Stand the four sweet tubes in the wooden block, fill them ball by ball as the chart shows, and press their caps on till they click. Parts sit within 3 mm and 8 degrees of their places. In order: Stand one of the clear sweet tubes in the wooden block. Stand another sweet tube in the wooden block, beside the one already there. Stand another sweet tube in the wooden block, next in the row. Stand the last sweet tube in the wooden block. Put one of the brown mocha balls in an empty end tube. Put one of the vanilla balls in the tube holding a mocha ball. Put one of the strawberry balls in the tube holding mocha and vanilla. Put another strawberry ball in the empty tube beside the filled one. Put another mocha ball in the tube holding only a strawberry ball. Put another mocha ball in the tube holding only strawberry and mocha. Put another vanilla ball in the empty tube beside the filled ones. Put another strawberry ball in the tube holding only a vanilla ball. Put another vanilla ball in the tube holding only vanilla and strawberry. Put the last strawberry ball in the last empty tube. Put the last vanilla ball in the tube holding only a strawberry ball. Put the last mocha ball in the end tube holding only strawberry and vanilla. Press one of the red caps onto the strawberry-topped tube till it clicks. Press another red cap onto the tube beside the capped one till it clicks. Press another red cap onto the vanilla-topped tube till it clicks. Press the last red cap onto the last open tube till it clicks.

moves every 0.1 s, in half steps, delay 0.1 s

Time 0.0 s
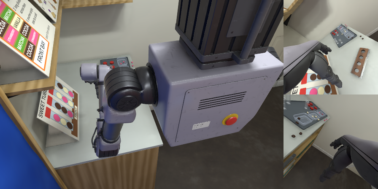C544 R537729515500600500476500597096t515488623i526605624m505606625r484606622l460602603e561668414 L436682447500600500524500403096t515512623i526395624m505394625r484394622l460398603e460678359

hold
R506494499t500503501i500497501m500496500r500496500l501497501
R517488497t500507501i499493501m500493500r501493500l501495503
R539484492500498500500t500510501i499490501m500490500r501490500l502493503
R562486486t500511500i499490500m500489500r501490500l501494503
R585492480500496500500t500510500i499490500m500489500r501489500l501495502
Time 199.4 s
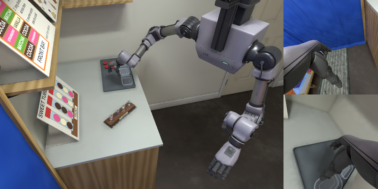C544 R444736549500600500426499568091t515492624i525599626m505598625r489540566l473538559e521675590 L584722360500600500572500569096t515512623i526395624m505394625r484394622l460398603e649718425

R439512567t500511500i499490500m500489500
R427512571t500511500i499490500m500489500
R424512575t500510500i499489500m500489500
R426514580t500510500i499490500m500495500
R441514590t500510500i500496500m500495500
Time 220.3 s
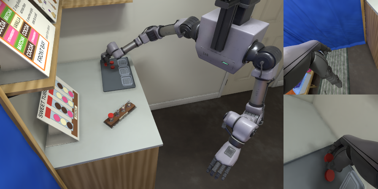C544 R420749599500600500431500572026t515525624i522566626m505566625r488541558l473539553e517674587 L584722361500600500572500569096t515512623i526395624m505394625r484394622l460398603e649718425

R503490492
R506482480r500501499l500501499
R511478454
R520478429
R528480406t502520494i499487496r500501500
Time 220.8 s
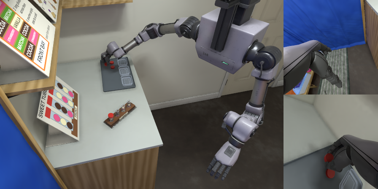C544 R422746594500600500431500572026t515525624i522566626m505566625r488542556l472540551e516669590 L584722361500600500572500569096t515512623i526395624m505394625r484394622l460398603e649718425

R532482397t502523494i499486496m500491497
R532486389t503525492i499485495m500490496
R531488391t503526492i499484495m500489496
R532488387
R531488391498500499500
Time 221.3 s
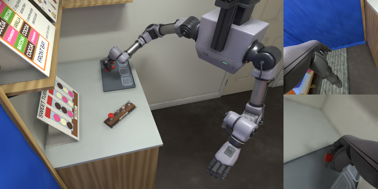C544 R429741568500600500431499572026t515525624i522566626m505566625r488543556l472540551e518674589 L584722361500600500572500569096t515512623i526395624m505394625r484394622l460398603e649718425

R532488389496500502500
R534488391492498504500
R535488389490496508500
R533488392489494509500
R533490392488494511500
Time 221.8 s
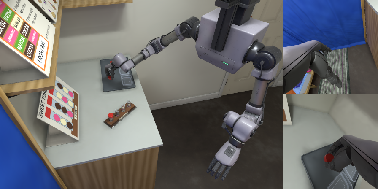C544 R438738539496600496430500571026t515525624i522566626m505566625r488543556l472540551e523695573 L584722361500600500572500569096t515512623i526395624m505394625r484394622l460398603e649718425

R533490392486494510500
R534488391485494512500
R533488395485494512500
R534490393485494512500
R535490392485494512500
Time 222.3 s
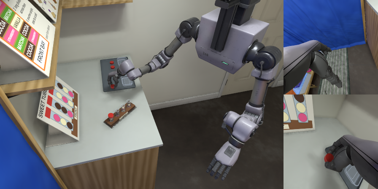C544 R446734510486598484426501567026t515525624i522566626m505566625r488543556l472540551e533711550 L584722361500600500572500569096t515512623i526395624m505394625r484394622l460398603e649718425

R533488392485494512500
R532490394486496510500t503524493i499486496m500491497
R532492397487496508500t503519495i499488497m500493498
R532494401487496508500
R526500417490496508500
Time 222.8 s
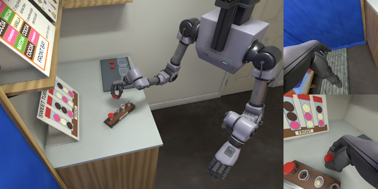C544 R454731482478593471423502564026t515525624i522566626m505566625r488543556l472540551e546718522 L584722361500600500572500569096t515512623i526395624m505394625r484394622l460398603e649718425

R520506434494496506500
R513508456
R508510477
R503508492
R501506498
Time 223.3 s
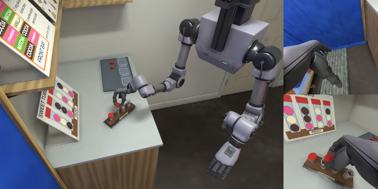C544 R458732466475591466421501562026t516525624i522566626m505566625r488543556l472540551e554718509 L584722360500600500572500569096t515512623i526395624m505394625r484394622l460398603e649718425

hold
R500502500
hold
hold
R497512498498502503500
R494524494
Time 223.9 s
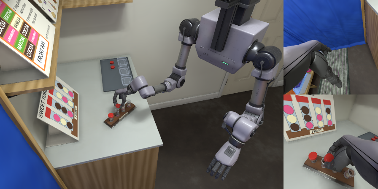C544 R458733466475591466421502562026t516525624i522566626m505566625r488543556l472540551e555718508 L584722361500600500572500569096t515512623i526395624m505394625r484394622l460398603e649718425

R496528492498500503500
R497518493499500502500
R498512496
R497506498
R495502497
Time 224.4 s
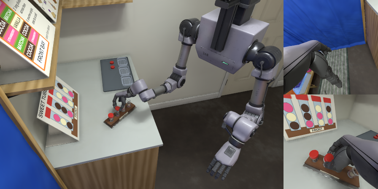C544 R457738464473590465422501563026t516525624i522566626m505566625r488543556l472540551e555718509 L584722361500600500572500569096t515512623i526395624m505394625r484394622l460398603e649718425

R494502494
R494500491
R494500491
R496500495504500498500
R498500496506500494500
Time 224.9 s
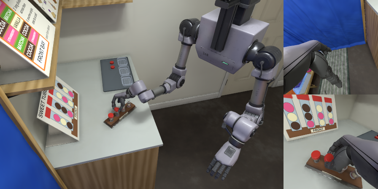C544 R456739463473590465422501563026t516525624i522566626m505566625r488543556l472540551e554717508 L584722361500600500572500569096t515512623i526395624m505394625r484394622l460398603e649718425

R498500496509500494500
R498502496510500492500
R498502496515500488500
R497502498519500486500
R495502497521500483500
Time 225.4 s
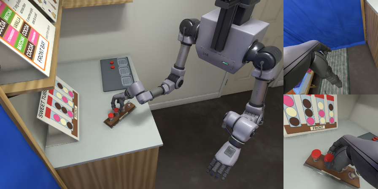C544 R456739462479594473422501563026t516525624i522566626m505566625r488543556l472540551e550716504 L584722361500600500572500569096t515512623i526395624m505394625r484394622l460398603e649718425

R498504496525500480500t501519495i499488496
R498502496524500482500
R499502497519500486500
R500502500511500491500
R500500500
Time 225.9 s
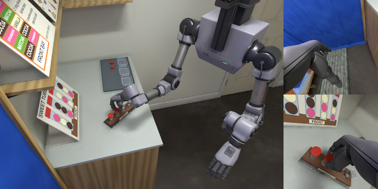C544 R455740462494600492422500563026t515525624i522566626m505567625r488543556l472540551e543711496 L584722361500600500572500569096t515512623i526395624m505394625r484394622l460398603e649718425

hold
hold
hold
hold
hold
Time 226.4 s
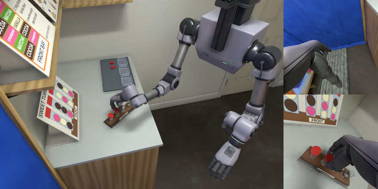C544 R455740462496600494422501563026t515525624i522566626m505567625r488543556l472540551e542710496 L584722361500600500572500569096t515512623i526395624m505394625r484394622l460398603e649718425

hold
hold
hold
R502506501
R501512503
